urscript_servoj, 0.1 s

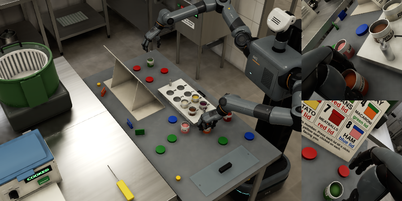R joints 47 118 -60 96 121 -43 -12, 497 -604 143, 0 0 -100, 100 0 0, 70, tips 17 3 124, 28 90 124, 6 90 125, -13 40 67. L joints 85 69 -85 119 -118 52 -120, 493 60 33, 0 -1 -100, -93 37 -1, 38, tips 17 -20 124, 26 -75 125, 6 -74 124, -14 -42 57. Torso joints 582. Base. Camera 1240 1019 1349, -29 -67 -68, -90 43 -3
servoj([0.8244, 2.0669, -1.0462, 1.6672, 2.1132, -0.7435, -0.2015]) # right
rq_move(69) # right
set_thumb([0.017, 0.003, 0.124]) # right
set_index([0.028, 0.090, 0.124]) # right
set_middle([0.006, 0.090, 0.125]) # right
set_ring([-0.013, 0.040, 0.067]) # right
servoj([1.4789, 1.2004, -1.4922, 2.0775, -2.0670, 0.9114, -2.1024]) # left
rq_move(154) # left
set_thumb([0.017, -0.020, 0.124]) # left
set_index([0.026, -0.075, 0.125]) # left
set_middle([0.006, -0.074, 0.124]) # left
set_ring([-0.014, -0.042, 0.057]) # left
set_torso([0.582])
set_base([0.000, 0.000, 0.0000])

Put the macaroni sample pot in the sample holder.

servoj([1.4826, 1.2032, -1.4899, 2.0787, -2.0602, 0.9137, -2.1059]) # left
rq_move(194) # left
set_thumb([0.018, -0.035, 0.120]) # left
set_index([0.025, -0.067, 0.124]) # left
set_middle([0.006, -0.067, 0.122]) # left
set_ring([-0.013, -0.042, 0.057]) # left
set_base([0.000, 0.000, -0.0002])
